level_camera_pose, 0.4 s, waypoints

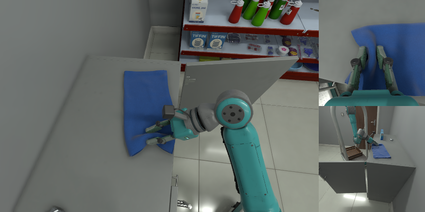R -38 446 140, -82 57 -9, -11 0 99, 24. Camera 1369, -3 88 47, 100 4 0
R491612285418557491489500599024

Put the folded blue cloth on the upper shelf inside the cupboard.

R490611286418557492490500600014
